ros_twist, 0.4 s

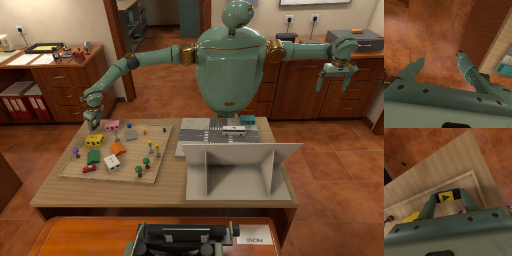R 332 -768 51, -9 -29 -95, -95 30 -1, 57. L 340 458 243, 0 0 -100, 0 -100 0, 110. Base. Camera 1376 -169 812, -79 -4 -61, -2 100 -4

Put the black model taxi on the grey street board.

right_twist: {linear: {x: -0.001, y: 0.001, z: 0.025}, angular: {x: 0.00, y: 0.00, z: 0.00}}
right_gripper: {position: 0.048}
left_twist: {linear: {x: 0.000, y: 0.000, z: 0.000}, angular: {x: 0.00, y: 0.00, z: 0.00}}
left_gripper: {position: 0.110}
cmd_vel: {linear: {x: 0.000, y: 0.000}, angular: {z: 0.000}}
